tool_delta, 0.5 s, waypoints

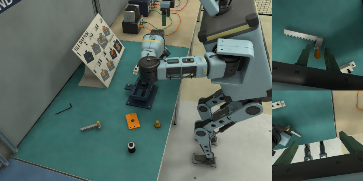R 137 625 1226, 0 100 0, 30 0 95, 110. L 73 842 1053, 1 100 0, -90 0 -43, 36. Base. Camera 880, -5 70 71, 100 7 0

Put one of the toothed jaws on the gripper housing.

R500500500 L500500500499499500464 B499500500
